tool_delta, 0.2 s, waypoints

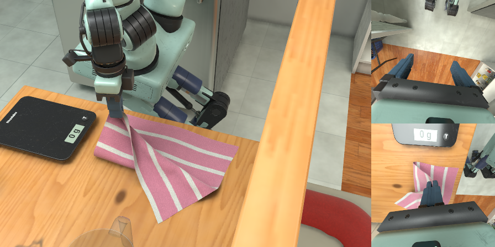R -148 689 708, 1 100 1, 7 -1 100, 3. L 324 576 1041, 0 100 0, 31 0 95, 94. Camera 1555, 1 72 70, 100 -1 0

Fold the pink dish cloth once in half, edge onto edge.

R495516505500500490503 L500500500
